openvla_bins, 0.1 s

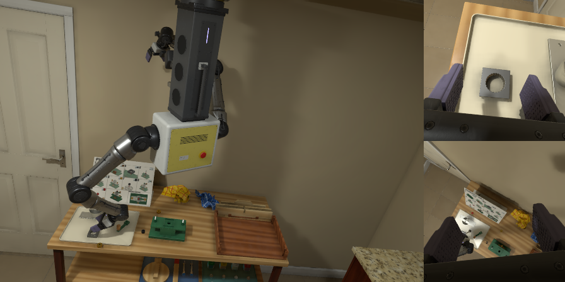R -330 -488 1688, -48 48 73, 75 -21 63, 94. L -665 480 1653, -89 43 15, -3 -39 92, 78. Base. Camera 1315, 16 -90 -42

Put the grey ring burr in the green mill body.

128 128 128 128 128 128 255 127 130 130 129 127 129 211 128 128 128
